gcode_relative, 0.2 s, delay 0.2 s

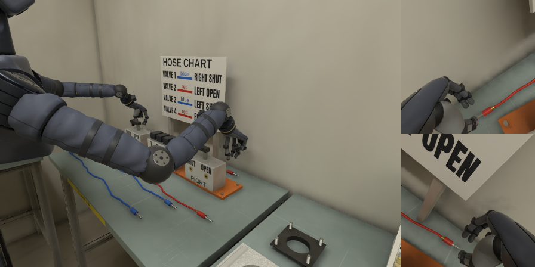R 711 -213 95, -1 0 -100, 98 21 -1, 22, tips 15 28 124, 24 65 125, 6 65 125, -10 40 66, -21 39 59. L 579 429 95, 0 -1 -100, -98 -21 0, 22, tips 15 -29 124, 23 -65 125, 7 -66 125, -10 -40 66, -22 -39 60. Base. Camera 125 -841 465, 54 78 -31, 82 -57 1

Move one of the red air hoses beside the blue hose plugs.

T1 G91 G1 X4.9 Y1.8 Z-8.8 A0.0 B0.0 C0.0 S21.5
T2 G91 G1 X3.0 Y1.5 Z-8.9 A0.0 B0.0 C0.0 S21.8
